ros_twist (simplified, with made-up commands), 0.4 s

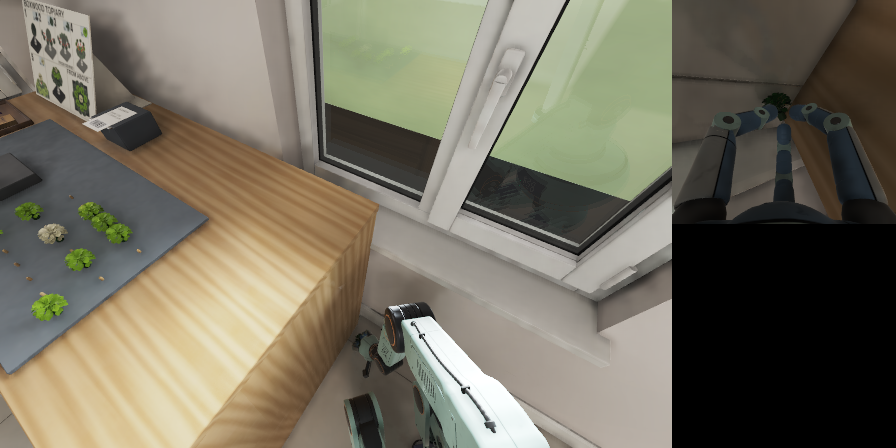R 425 17 59, 52 17 -84, 68 51 52, 17, tips 0 -17 147, 14 8 147, -14 8 146. Base. Head -12 50. Camera 100 194 1250, 63 -13 -77, -21 -98 0

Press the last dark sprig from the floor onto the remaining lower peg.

twist: {linear: {x: -0.006, y: -0.001, z: 0.019}, angular: {x: 0.00, y: 0.00, z: 0.00}}
gripper: {position: 0.045}
thumb: {thumb_x: 0.000, thumb_y: -0.031, thumb_z: 0.000}
index: {index_x: 0.026, index_y: 0.016, index_z: 0.000}
middle: {middle_x: -0.026, middle_y: 0.015, middle_z: 0.000}
cmd_vel: {linear: {x: 0.000, y: 0.000}, angular: {z: 0.000}}
head: {pan: 0.00, tilt: 0.00}
